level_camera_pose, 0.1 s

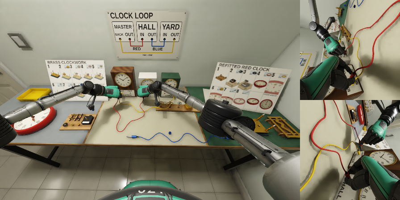R -51 516 557, -3 82 57, -100 0 -5, 3, tips 16 33 124, 16 58 126, 7 45 64, -10 43 57, -21 42 52. L -226 490 521, 1 80 60, -100 0 2, 2, tips 16 -34 124, 16 -58 125, 7 -45 64, -10 -43 57, -21 -41 52. Base. Head 0 42. Camera 1389, 0 71 71, 100 0 0
R487629389497582557400500495003t500500500i500500500m500500500r500500500l500500500 L443622380501580560400500502002t500500500i500500500m500500500r500500500l500500500 B500500500 E500500

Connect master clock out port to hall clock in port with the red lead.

R488629391497582557400500495001t500506498i501493498 L443622380501580560400500502000t501493498i501506498r500500499l500499500
